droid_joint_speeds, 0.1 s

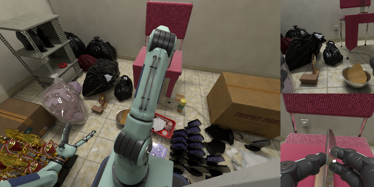R joints 106 23 27 73 -64 15 138, 78 -1092 635, 0 -85 -53, -100 0 0, 4, tips 0 -11 176, 15 15 178, -15 15 177. L joints -21 78 1 103 92 75 -114, 468 -308 353, 2 -99 -11, -100 -2 -2, 152, tips 0 93 177, 15 -90 178, -15 -91 178. Torso joints 10. Camera -10 -77 1095, 17 -65 -74, -97 -26 0

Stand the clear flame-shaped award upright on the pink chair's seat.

[-0.06, 0.00, -0.10, 0.03, -0.05, -0.06, 0.12, 1.00, 0.000, 0.000, 0.000, 0.000, 0.000, 0.000, 0.000, 0.000, 0.000, 0.00, 0.00, 0.00, 0.00, 0.00, 0.00, 0.00, 0.00, 0.000, 0.000, 0.000, 0.000, 0.000, 0.000, 0.000, 0.000, 0.000, 0.000]
